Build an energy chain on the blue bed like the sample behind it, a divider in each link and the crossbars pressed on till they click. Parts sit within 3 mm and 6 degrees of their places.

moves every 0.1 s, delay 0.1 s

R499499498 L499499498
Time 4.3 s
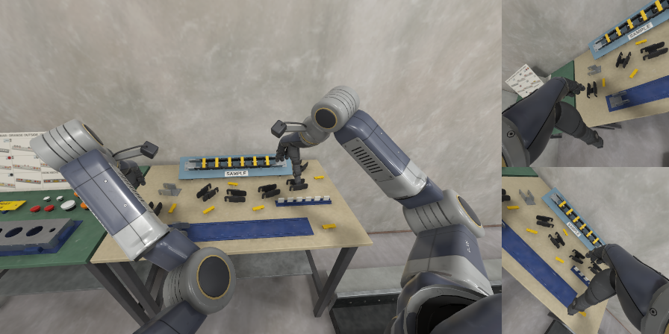C534 R527578363500600500469500595096t515488623i521606624m504606625r487607622l472604602e593571311 L424586343500600500531500405096t515512623i521394624m504394625r487393622l472396602e479582285 E482534

L499499499
L498497500501500500500
L495494501503500500500e493501503
L492491503505500500500e490502504
L490488505507500499500e488502505
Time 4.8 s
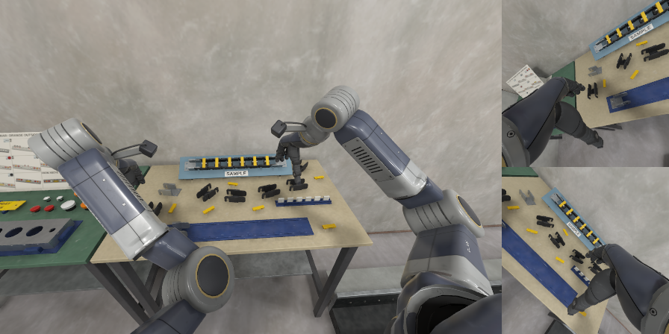C534 R527578363500600500469500595096t515488623i521606624m504606625r487607622l472604602e593571311 L423584343500600502531502405096t515512623i521394624m504394625r487393622l472396602e478582286 E482534

L488484507508500499500e485502506
L486481507509500500500e480503507
L485477507511501500500e477505507
L484475507512502500500e474505507
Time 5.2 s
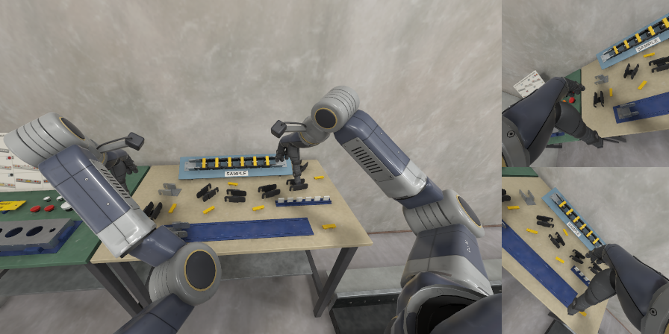C534 R527578363500600500469500595096t515488623i521606624m504606625r487607622l472604602e593571311 L418578347500599513531512406096t515512623i521394624m504394625r487393622l472396602e471583288 E482534

L482473507512502501500e470504507
L482471506513502501500e465504506
L483469504513504501500e463505504
L483469502513505502500e460505502
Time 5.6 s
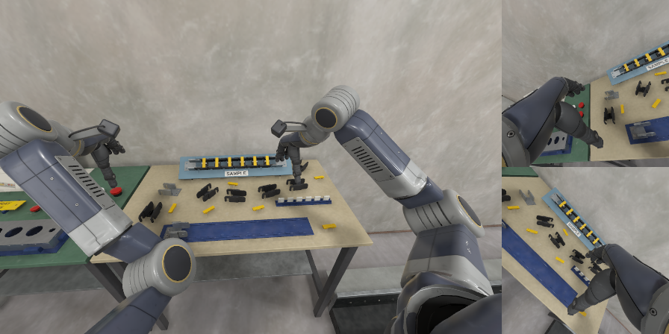C534 R527578363500600500469500595096t515488623i521606624m504606625r487607622l472604602e593571311 L410564352500594533527532409096t515512623i521394624m504394625r487393622l472396602e454585291 E482534

L484470499512505503500e458506500
L484472496511506503500e454506497
L484474493510507504500e451506493
L483477490509506505500e449506488
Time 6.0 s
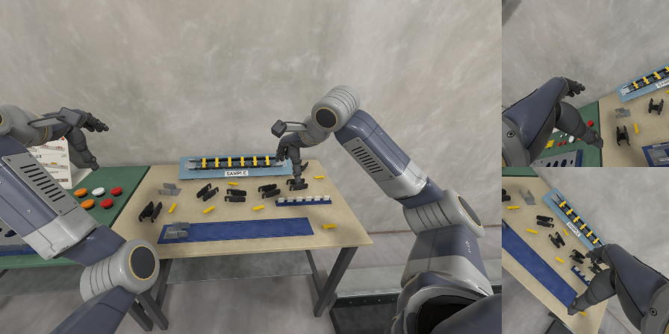C534 R527578363500600500469500595096t515488623i521606624m504606625r487607622l472604602e593571311 L404552353498588547519546413096t515512623i521394624m504394625r487393622l472396602e439586291 E482534

L482482486507505506500e448506483
L481488483504504507500e447505478
L481494481501503508500e449504474
L481500481499502508500e452504470
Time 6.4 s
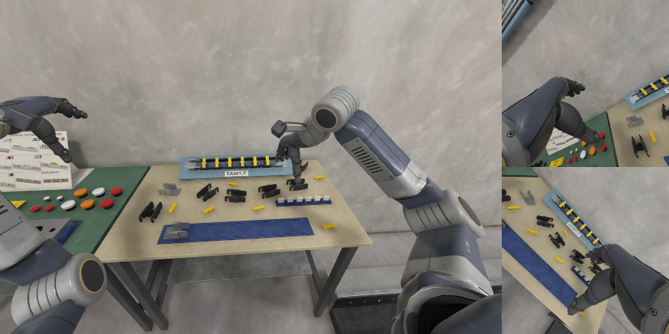C534 R527578363500600500469500595096t515488623i521606624m504606625r487607622l472604602e594571311 L396544348494583555507556417096t515512623i521394624m504394625r487393622l472396602e417589284 E482534

L480506480498501507500e455504466
L480513479496501506500e458504461
R500499499 L482519478493501505500e462502459
L483524477492501503500e466502456
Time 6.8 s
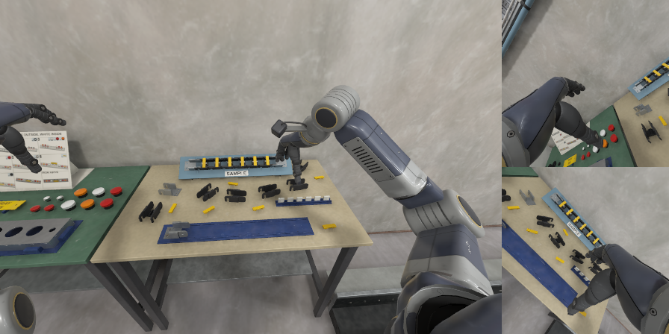C534 R527578363500600500469500595096t515488623i521606624m504606625r487607622l472604602e594571311 L387547340485584552499553415096t515512623i521394624m504394625r487393622l472396602e396590269 E482534

L483528475491501501500e470502454
L482531473490500500500e475501453
L482533471489499498500e480500455
L483533469489499497500e484500455
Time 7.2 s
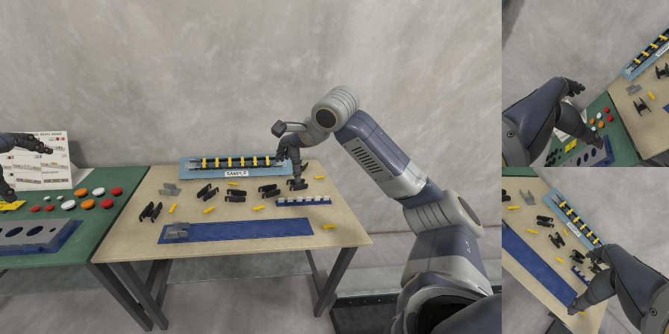C534 R527578364500600500469500595096t515488623i521606624m504606625r487607622l472604602e594572311 L378562327483591538498538408096t515512623i521394624m504394625r487393622l472396602e381592244 E482534

L483532467489498496500e487498455
L484530466489497496500e491498458
L485528465490497496500e494497459
L487526465491497495500e497497461
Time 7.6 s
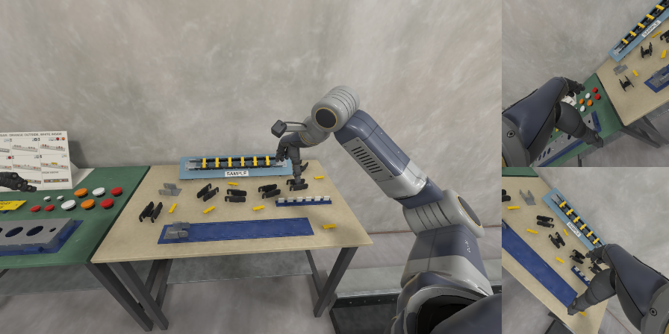C534 R527578364500600500469500595096t515488623i521606624m504606625r487607622l472604602e594571311 L372574314486596524502524403096t515512623i521394624m504394625r487393622l472396602e377591229 E482534

L488523466491496495500e499497465
L490521469492496496500e500496469
L493519471493497496500e502497472
L495516474494497495500e503498477
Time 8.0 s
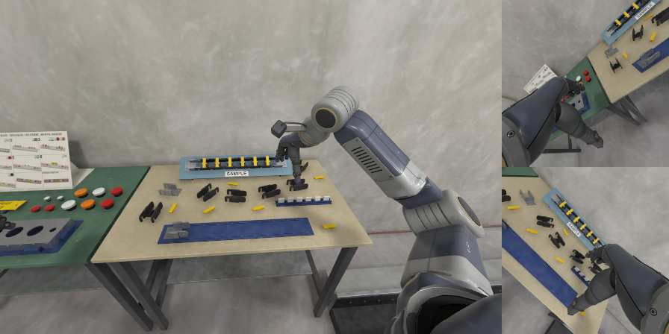C534 R527578364500600500469500595096t515488623i521606624m504606625r487607622l472604602e594571311 L367586300492599510509511401096t515512623i521394624m504394625r487393622l472396602e377590212 E482534

L496514477495497496500e503498481
L497511481496498497500e503499484
L499508485497499497500e502497488
L500506489497499498500e501497492
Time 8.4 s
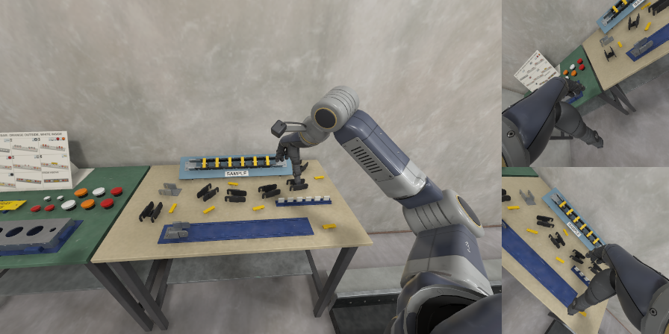C534 R527578364500600500469500595096t515488623i521606624m504606625r487607622l472604602e594571311 L365592289498600503513503401096t515512623i521394624m504394625r487393622l472396602e379590203 E482534

L500503494e500498496
L500500497
hold
hold
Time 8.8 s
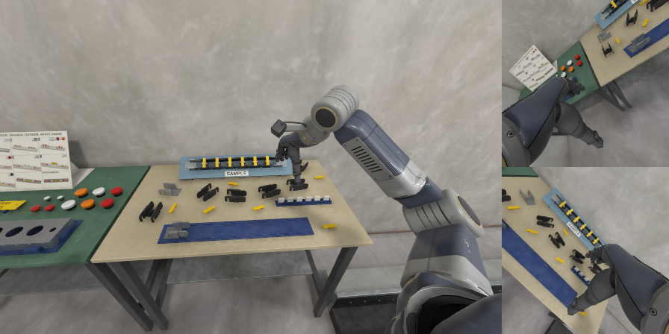C534 R527578364500600500469500595096t515488623i521606624m504606625r487607622l472604602e594571311 L364594286500600500514500401096t515512623i521394624m504394625r487393622l472396602e379589200 E482534

hold
hold
hold
L502499499
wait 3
B502499501
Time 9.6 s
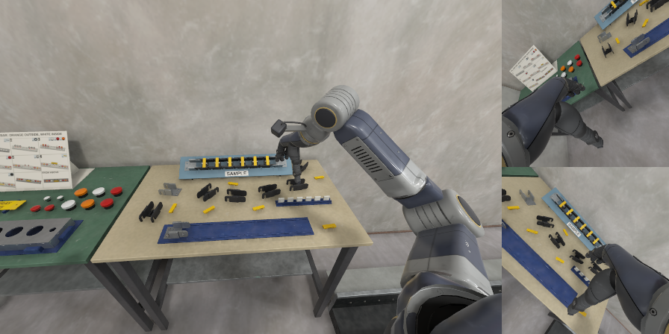C534 R527578364500600500469500595096t515488623i521606624m504606625r487607622l472604602e594571311 L365594286500600500514500401096t515512623i521394624m504394625r487393622l472396602e379589200 E482534

B507497503
B516493505
B525489508
B533485512
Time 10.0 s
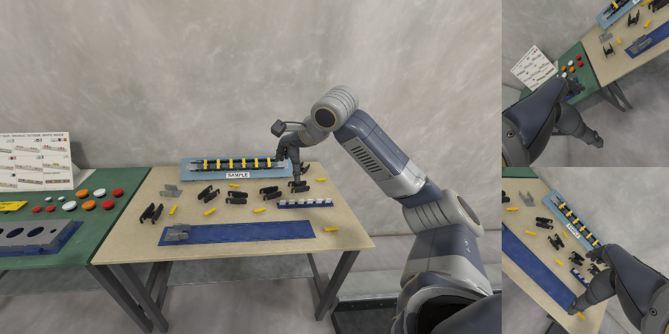C534 R527577365500600500469500595096t515488623i521606624m504606625r487607622l472604602e594572312 L365594287500600500514500401096t515512623i521394624m504394625r487393622l472396602e379589201 E482534

B541483515
B547480516
B551478517
B553477519
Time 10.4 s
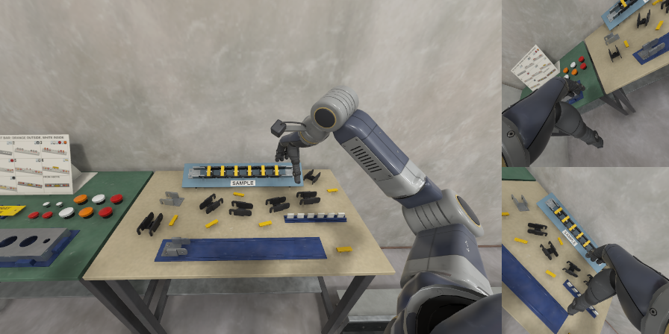C534 R527578364500600500469500595096t515488623i521606624m504606625r487607622l472604602e594571308 L365594287500600500514500401096t515512623i521394624m504394625r487393622l472396602e378589198 E482534

L501499498 B555477520
B556477520
B555477519
B552478518
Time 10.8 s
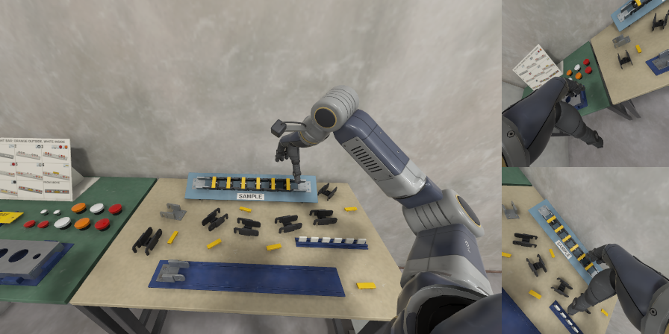C534 R527578364500600500469500595096t515488623i521606624m504606625r487607622l472604602e594571307 L365594286500600500514500401096t515512623i521394624m504394625r487393622l472396602e378589198 E482534

B548480517
B543482515
B536484513
B528488510
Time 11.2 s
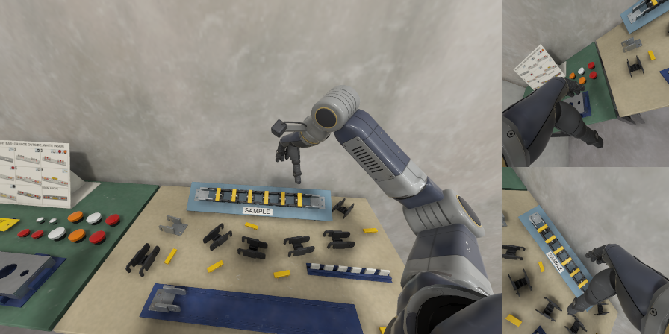C534 R527578363500600499468501595096t515488623i521606624m504606625r487607622l472604602e594571310 L365594286500600500514500401096t515512623i521394624m504394625r487393622l472396602e379589199 E482534

B519492507
B510495504
hold
hold
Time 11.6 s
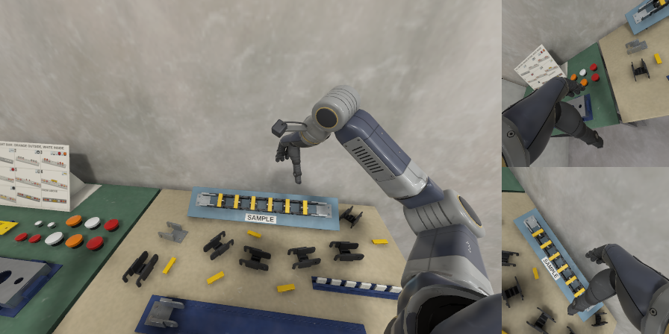C534 R527578363500600499468500595096t515488623i521606624m504606625r487607622l472604602e594571310 L365594285500600500514500401096t515512623i521394624m504394625r487393622l472396602e379589199 E482534

hold
hold
hold
hold
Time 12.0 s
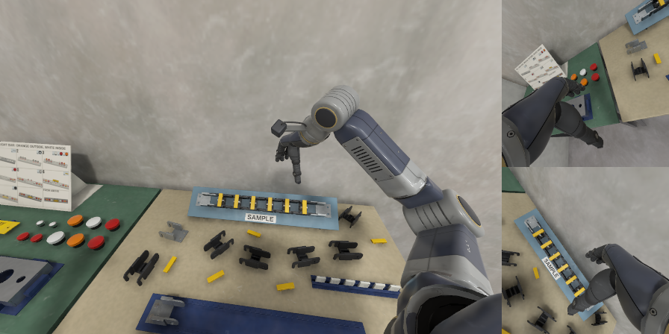C534 R527577364500600500469500595096t515488623i521606624m504606625r487607622l472604602e594571312 L365594286500600500514500401096t515512623i521394624m504394625r487393622l472396602e379589200 E482534

hold
hold
R501499498 L501499498
R501503499e499504501 L501503499e500504501
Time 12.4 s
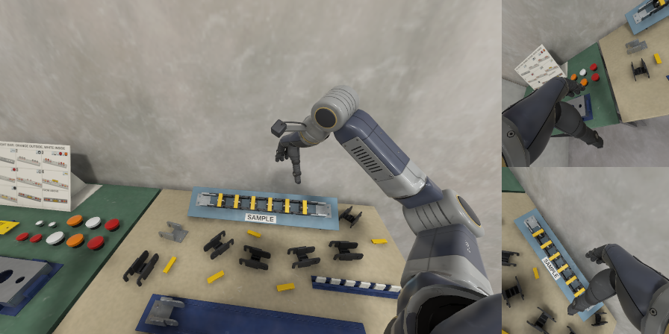C534 R527578364500600500469500595096t515488623i521606624m504606625r487607622l472604602e594571311 L365594286500600500514500401096t515512623i521394624m504394625r487393622l472396602e379589200 E482534

R500511500e499511501 L501511500e499511501
R500518500e499518501 L501518500e499518501
R501523499e500523500 L500523499e500523501
R501527499e500526499 L500526499e502526501
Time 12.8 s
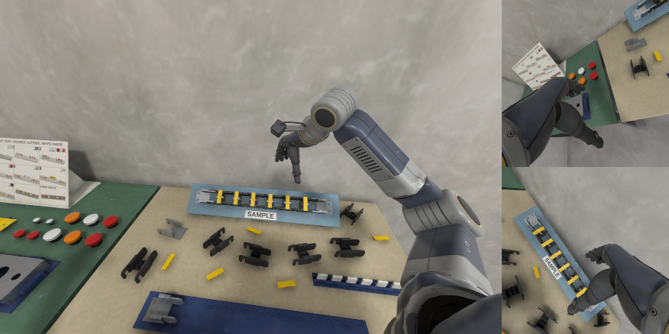C534 R527578364500600500469500595096t515488623i521606624m504606625r487607622l472604602e594570311 L365594286500600500514500401096t515512623i521394624m504394625r487393622l472396602e379588200 E482534

R501524499e500523499 L501523499e501523500
R501520498e500520500 L501520499e500520500
R501518498e499520501 L501519499e499519501
R501519499e499521501 L501519499e499520501
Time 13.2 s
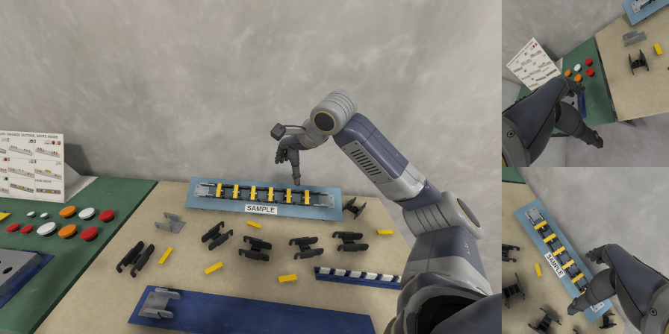C534 R527579364500600500469500595096t515488623i521606624m504606625r487607622l472604602e594571311 L365596286500600500514500401096t515512623i521394624m504394625r487393622l472396602e380589200 E482534

R501519500e499520501 L500518499e499519501
R501514499e499516502 L500514499e498516502
R500506499 L501507499
R500501499 L501501499
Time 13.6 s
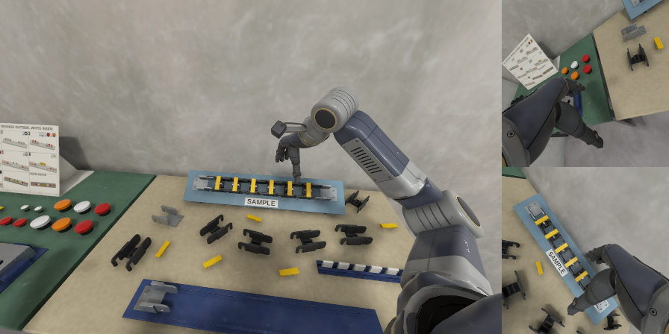C534 R527578364500600500469500595096t515488623i521606624m504606625r487607622l472604602e594571311 L365594286500600500514500401096t515512623i521394624m504394625r487393622l472396602e379588200 E482534

hold
hold
hold
E501501
R501500499 E511514
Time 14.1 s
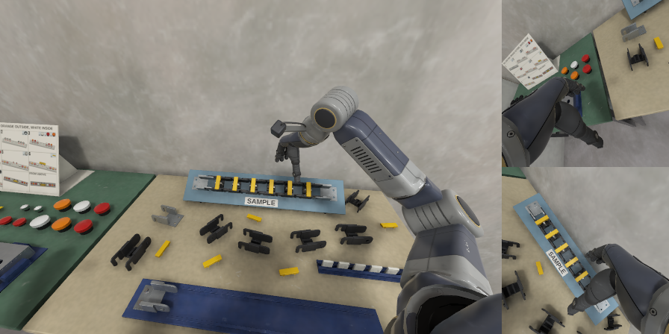C534 R527578364500600500469500595096t515488623i521606624m504606625r487607622l472604602e594572311 L365594286500600500514500401096t515512623i521394624m504394625r487393622l472396602e379589200 E482534

E531541
E552569
E564584
E559578
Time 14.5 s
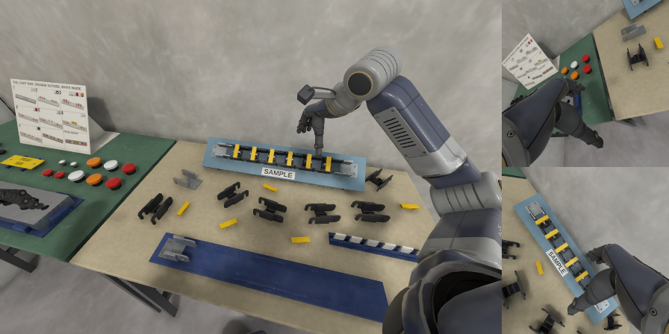C545 R547574361500600500482500598096t515488623i521606624m504606625r487607622l472604602e605567299 L375590307500600500500500400096t515512623i521394624m504394625r487393622l472396602e377585220 E490545

E540552
hold
hold
hold
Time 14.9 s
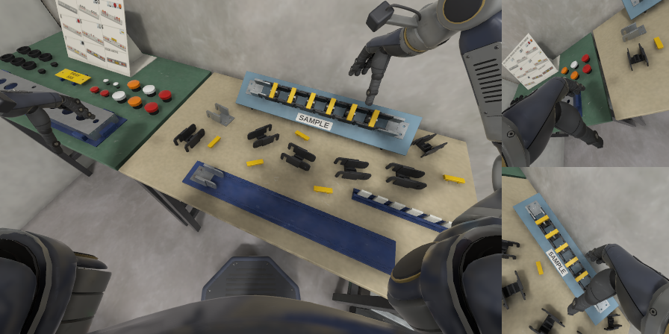C558 R569569354500600500500500600096t515488623i521606624m504606625r487607622l472604602e616563284 L390585332500600500482500402096t515512623i521394624m504394625r487393622l472396602e377580245 E500558

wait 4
Rr500499500
Ri501500500m501500500r500480501l501492504
Ri502500500m502500500r501448487l503463506
Ri502500500r502438457l507439486
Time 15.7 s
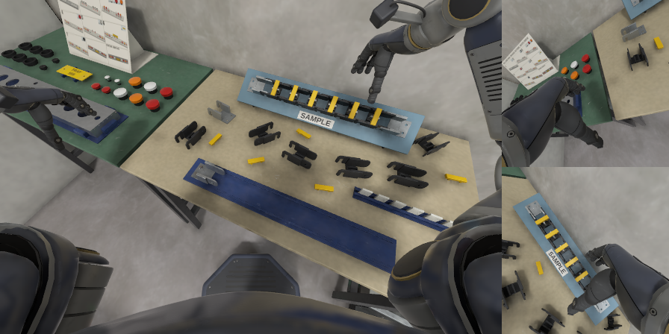C558 R569569354500600500500500600096t515488623i522605624m505606625r487592623l473598605e616563283 L391585332500600500482500402096t515512623i521394624m504394625r487393622l472396602e377580245 E500558

Rr502460448l506448460
Rr502488462l504475456
Rr501499488l500497472
Rr500500498l500500492
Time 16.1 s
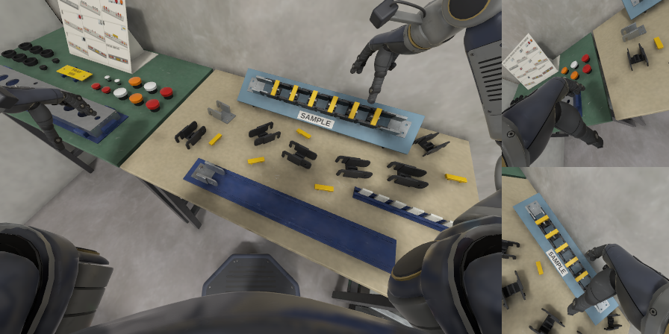C558 R569569354500600500500500600096t515488623i523606624m506606625r490540569l479538564e616563283 L391585332500600500482500402096t515512623i521394624m504394625r487393622l472396602e377580245 E500558

R499500499t500504501i500493501m500496500r500500497l500501496
R492502499500499500500t500512501i500485501m500488500
R482505500500497500500i501486501m500488500
R468509501500495500500t500513500i501489500m500488500
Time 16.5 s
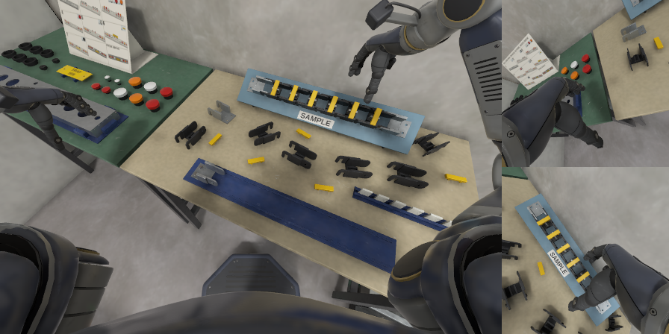C558 R565570354500600500498500600080t515498624i523592626m506596625r490540566l478539560e614563285 L391585332500600500482500402096t515512623i521394624m504394625r487393622l472396602e377580245 E500558

R456513502500492500500t500505500i500496500m500495500
R449515503500490500500t500506500i500497500m501495500e481503523
R446516503500489500500t500504500i500499500m500499500e480502523
R445516502501488500500t500513500i500495500m500495500r500501498l501500499e476503524
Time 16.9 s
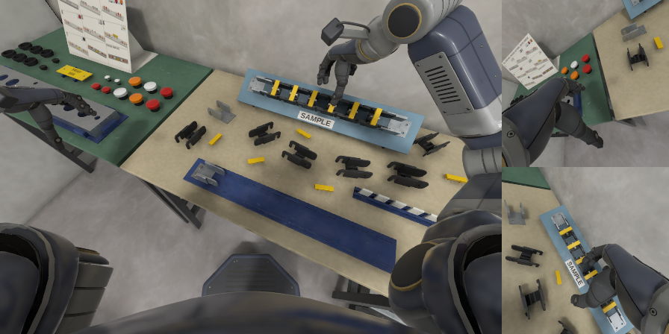C558 R547576356500600499486501599068t515505624i524587626m506589625r490540566l478539560e609564292 L391585332500600500482500402096t515512623i521394624m504394625r487393622l472396602e377580245 E500558

R445516502501487500500t500504500i500499500m500498500r500501500l501500500e473505524
R446516503500487501500t500498500i500501500m500498500r500500501e473504522
R446516503500486501500
R446516502501485501500
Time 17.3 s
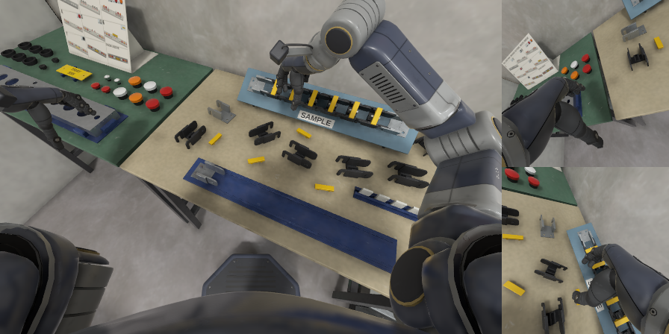C558 R523583357500600499467501594062t515509624i524586626m506587625r490540566l479539560e598565303 L391584332500600500482500402096t515512623i521394624m504394625r487393622l472396602e377580245 E500558

R446517502501485500500
R446516503500485500500e466502517
R445516503500486501500
R446516503501486501500
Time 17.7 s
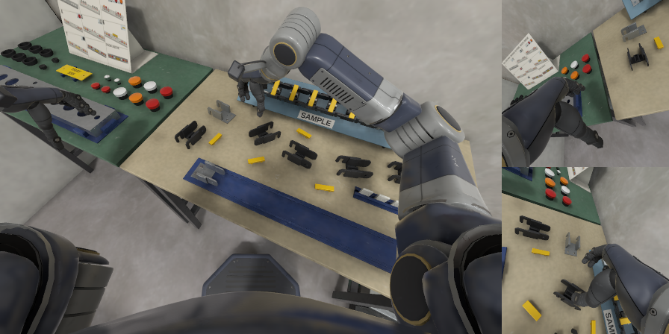C558 R495591359500600499444501583064t515507624i524586626m506587625r490540566l479539560e579567313 L391585332500600500482500402096t515512623i521394624m504394625r487393622l472396602e377580245 E500558

R446516502501486501500
R446516503501486501500e459501509
R446516503501487501500e458499507
R447516503501488501500
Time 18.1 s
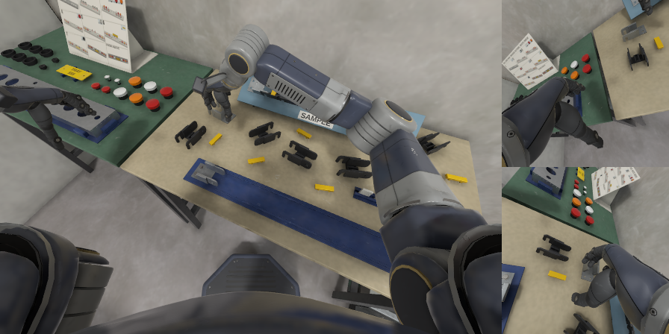C558 R473598360501600500429501571064t515507624i524586626m506587625r490540566l479539560e565569316 L391585332500600500482500402096t515512623i521394624m504394625r487393622l472396602e377580245 E500558

R448518503501489501500
R454521502501491501500
R463523502500493501500
R478520501500495501500
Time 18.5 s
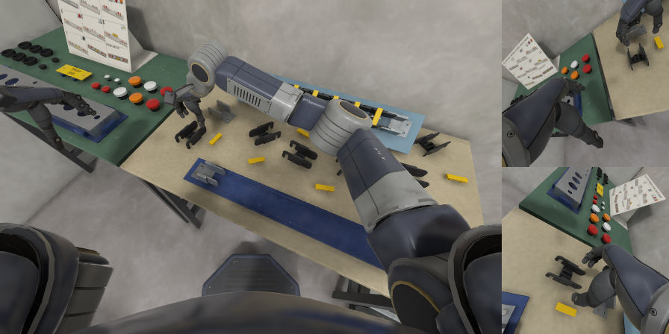C558 R452607362501600500419501559064t515507624i524586626m506587625r490540566l479539560e546569316 L391585332500600500482500402096t515512623i521394624m504394625r487393622l472396602e378580245 E500558

R492516501501497501500
R500509501
hold
hold
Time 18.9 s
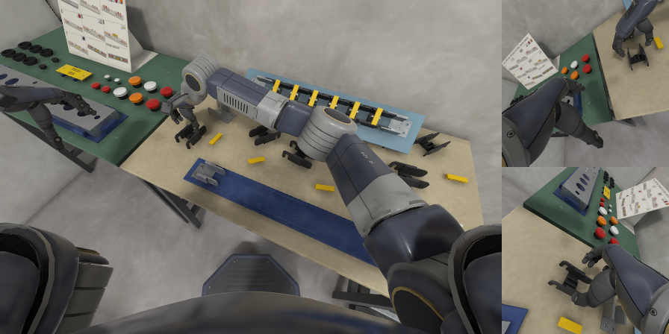C558 R447613362500600500417500556064t515507624i524586626m506587625r490540566l479539560e539572315 L391585332500600500482500402096t515512623i521394624m504394625r487393622l472396602e377580245 E500558

hold
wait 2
R502499498
R502498498
hold
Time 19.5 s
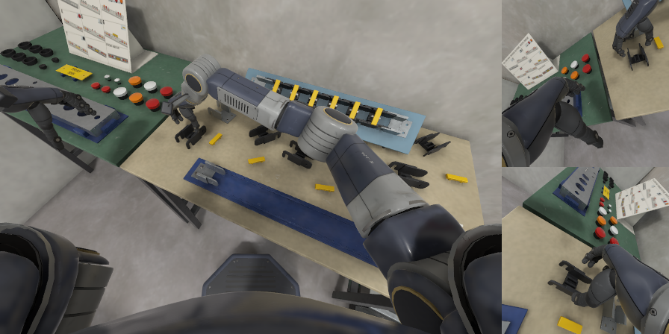C558 R447613362500600500417500556064t515507624i524586626m506587625r490540566l479539560e540572315 L391585332500600500482500402096t515512623i521394624m504394625r487393622l472396602e378580245 E500558

hold
R501499498
hold
R502503499e499498501
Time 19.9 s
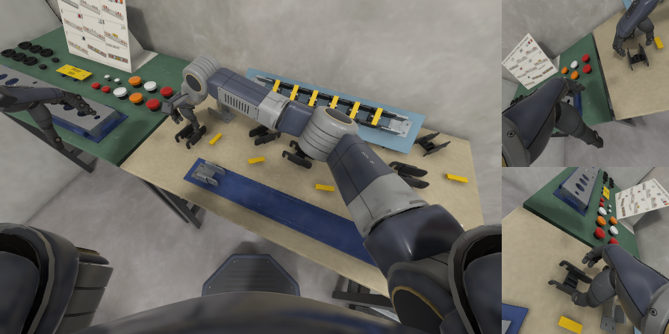C558 R447613362500600500417500556064t515507624i524586626m506587625r490540566l479539560e540572315 L391585332500600500482500402096t515512623i521394624m504394625r487393622l472396602e378580245 E500558

R502509500
R501514500
R501517499
R501515499
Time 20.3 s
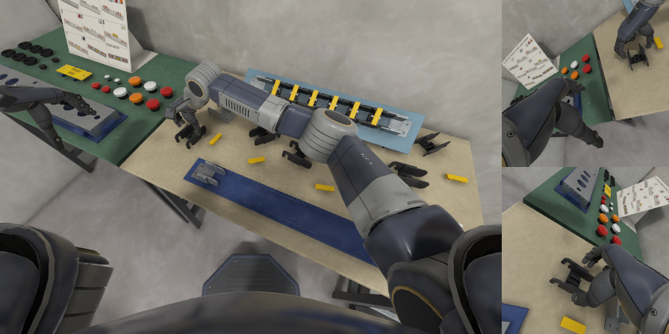C558 R448617362500600500417500556064t515507624i524586626m506587625r490540566l479539560e540573315 L391585332500600500482500402096t515512623i521394624m504394625r487393622l472396602e378580245 E500558

R501511499
R501507499
hold
hold
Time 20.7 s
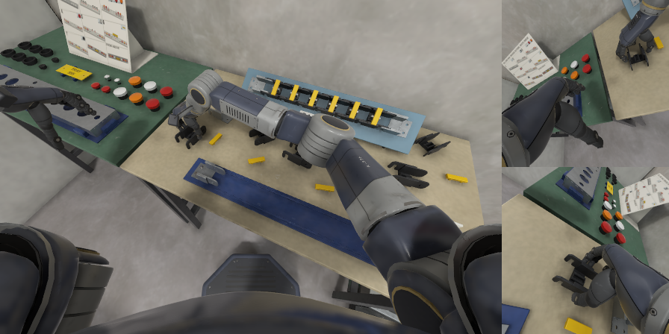C558 R448622362500600500417500556064t515507624i524586626m506587625r490540566l479539560e540576314 L391585332500600500482500402096t515512623i521394624m504394625r487393622l472396602e378580245 E500558

hold
R501499499t500505500i500496500m500495500
R501500499
Rt500505500i500496500m500495500
Rt500504500i500495500m500495500
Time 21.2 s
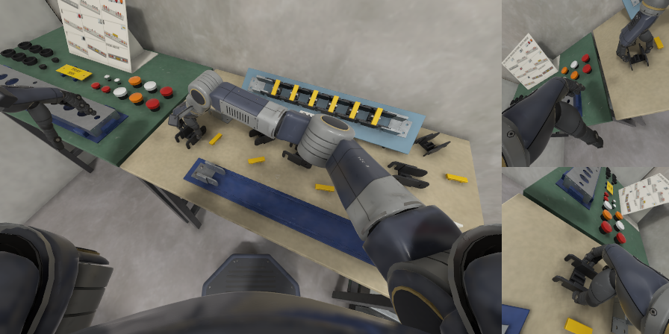C558 R448622362500600500417500556054t515512624i524582626m506582625r490540566l479539560e540576314 L391585332500600500482500402096t515512623i521394624m504394625r487393622l472396602e378580245 E500558

R501499499t500504500m500495500
Rt500499500i500499500m500501500
Rt500507499i500498499m500497499r500500499l500500499
R501497499t501516498i499494499m500493498r500500497l500500497
R501489499500502500500t501522497i499491499m500490498
R502479497500506500500t501520497i499490499m500490498r500500497l501500497
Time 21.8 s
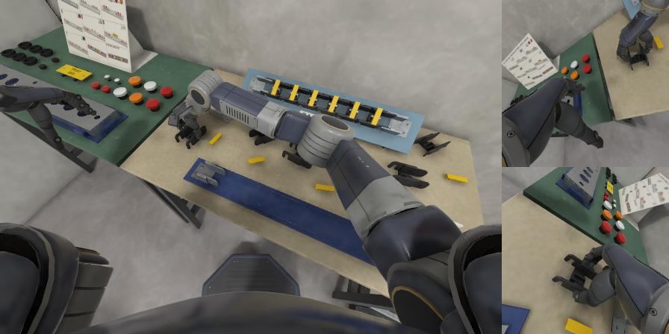C558 R448622363500600500417500556052t515513624i524580625m506580625r490540565l479539558e540576314 L391585332500600500482500402096t515512623i521394624m504394625r487393622l472396602e378580245 E500558

R508467489500515499500t501520497i499489499m500488498r500500497e507482506
R516460479499524499500t501520497r500500497l501500498
R525468467498532499500r500500497l500500498
R532482457498537498500
